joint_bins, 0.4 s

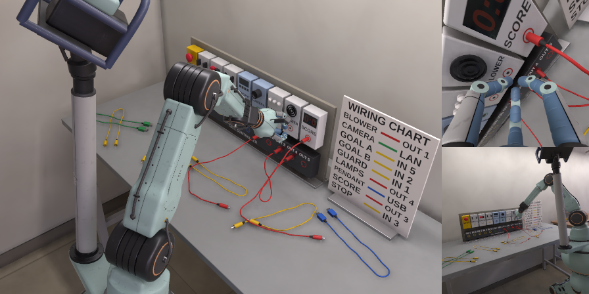R joints -30 21 105 77 -23 116, 596 253 192, 79 7 -61, -61 -5 -79, 12, tips 0 -14 147, 12 7 147, -12 7 147. Torso joints 230. Base. Camera -272 -687 1044, 45 67 -59, 83 -56 -1

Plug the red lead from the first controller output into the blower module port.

125 127 131 134 123 130 21 128 128 128 128 128 128 128 128 128 128 128 128 128
